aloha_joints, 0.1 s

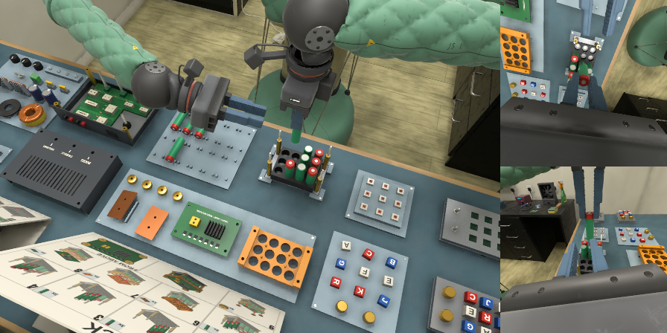R joints 89 42 -89 106 -20 36 -84, 721 63 153, -16 97 -19, 97 20 17, 23. L joints 106 42 -88 107 104 -98 157, 722 143 184, 1 0 -100, -100 0 -1, 17. Torso joints 453. Base. Camera 1134 222 698, -47 -21 -86, -38 93 -1
[1.848, 0.739, -1.533, 1.874, 1.820, -1.713, 2.732, 0.15, 1.556, 0.727, -1.547, 1.859, -0.353, 0.637, -1.460, 0.21, 0.453, 0.000, 0.000, 0.000]

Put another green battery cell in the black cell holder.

[1.842, 0.743, -1.535, 1.876, 1.814, -1.709, 2.729, 0.00, 1.606, 0.729, -1.575, 1.821, -0.418, 0.778, -1.484, 0.21, 0.453, 0.000, 0.000, 0.000]
